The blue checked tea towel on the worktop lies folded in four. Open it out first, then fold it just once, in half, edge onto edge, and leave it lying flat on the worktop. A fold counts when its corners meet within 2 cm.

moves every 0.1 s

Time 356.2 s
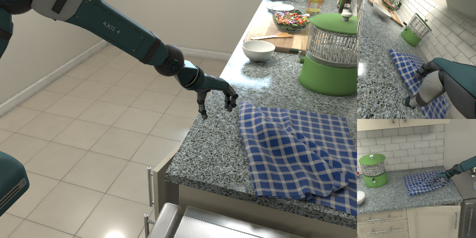C533 R528625452518598504591482538055t515510625i521580625m504581626e424533408

R554517492494500504500t500510500i500490500m500489500
R554517492494499504500t500509500i500495500m500494500
R554518492494499505500t500499500m500499500
R551519493495499504500t500509498i500491498m500495498
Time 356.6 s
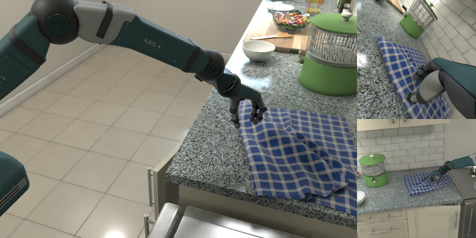C533 R550632449510599495591493540038t515519625i521572625m504572626e441550411

R542524495496499503500t500504500i500498500m500498500
R531528496497499502500t501511498i500495499m500496499
R516529497t500500501i500503501m500501501
R506525499t500499500
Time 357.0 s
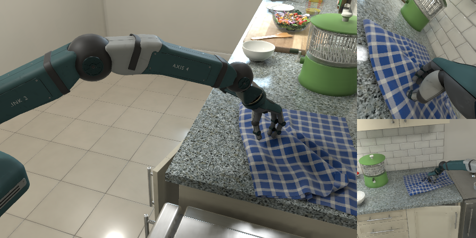C533 R563643447506599490591499541026t516527624i521567625m504569625e453569412

R500515500
hold
hold
hold
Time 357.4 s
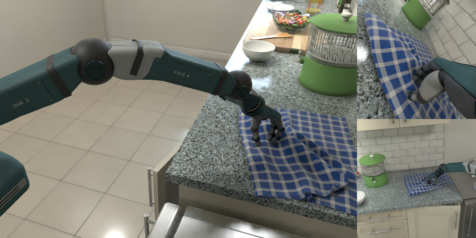C533 R563647447507599491591498541031t515524624i521569626m504570626e453571412

R500502500
R500505499
R500507499
R500506500
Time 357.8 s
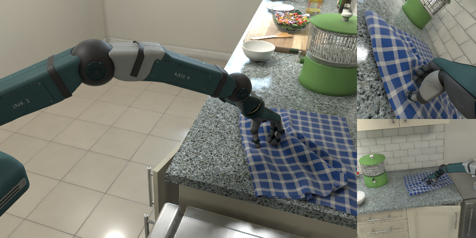C533 R563649447507599491591498541031t515524624i521569625m504570626e454571412

R500504500
hold
Ri500501500
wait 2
R490502501501501502500t499500501
R481501503502503502500
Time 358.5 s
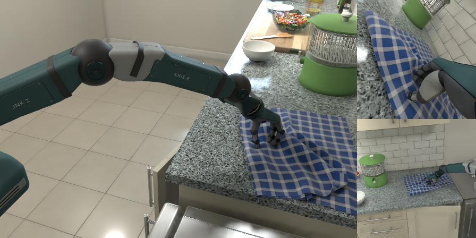C533 R562649447507599491591497540031t515524624i521570625m504570626e453570412

R474501504503503503500
R473502505503503503500
R474501505503503503500m500500499
R475501505504504503500t501499499i501500500
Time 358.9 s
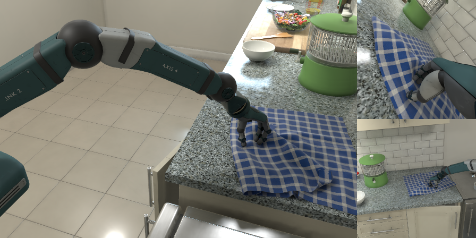C533 R552649449503600496593498536031t515524625i521571625m504570625e448560413

R476501505504504502500
R476501506503503502500i501499500
R475501506503503502500i500499500m499499500
R474501506503503502500m499500500
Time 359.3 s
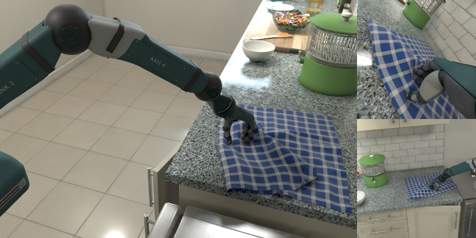C533 R542649451501600501595498532032t515523624i522571625m504570625e443553413

R474501505503503502500t500505499i499497499m500499500
R475500506503503502500t500509499i499494499m501498500
R476500507504503501500t501511498i500493498
R479500506503502501500i500495499m500498500
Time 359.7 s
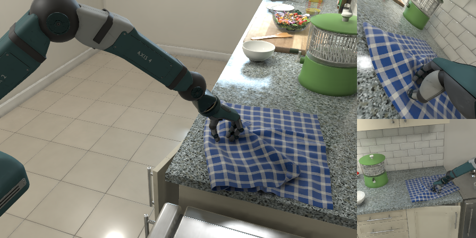C533 R531649454500600506596498527022t516531623i521566624m504569625e438547413

R487500503502501501500t500502500m500498500
Rt499498501i500500501
R499501501t499496501
R500501501500500500500
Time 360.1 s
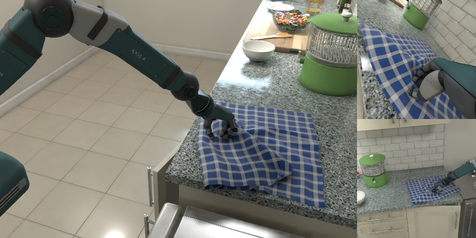C533 R528649454499600508596498526019t516532623i521564625m504567625e436545413

hold
Rt500498501
R499500500i500501501
R493500501501501500500
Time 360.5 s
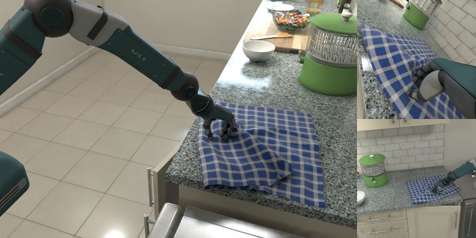C533 R528649454500600508596498526022t515529624i521565625m504567625e436545413

R488500502503502500500
R484500501504503500500t500495500i500505500m500504501
R482501500503503501500i500506500
R483501501503503501500m500504500
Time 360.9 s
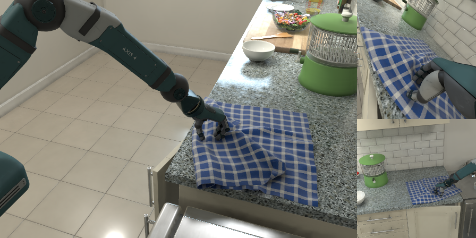C533 R521649455500599513597497522031t515525624i521570626m504571625e433542412

R485501503503502500500i500503499
R491502503502502500500
R496501501m499499500
Ri500499500
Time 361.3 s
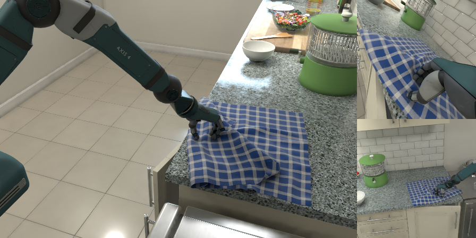C533 R518649455500599516598496520033t515524624i521572625m504572625e431540412

Ri500498501
Rm500498501
hold
R500494500i500499500
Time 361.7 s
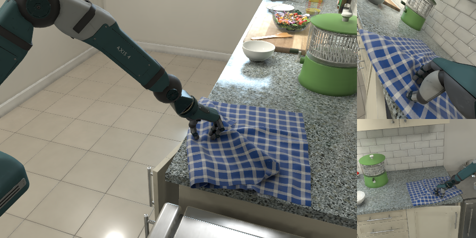C533 R518649455500599516598496520032t515524624i521571626m504571626e430540412

R500482500
R501472494
R503470482498501500500
R506478468496501500500
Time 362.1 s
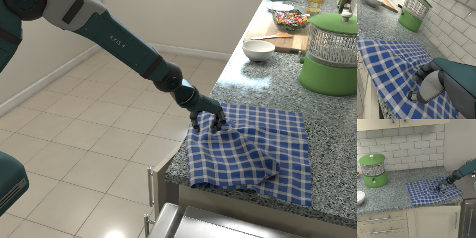C533 R519638451501599514598497519031t515524624i521570626m504570626e426535409

R510490455494501500500m500500499
R512498448493501500500
R513500447493502500500
R512504451494501500500
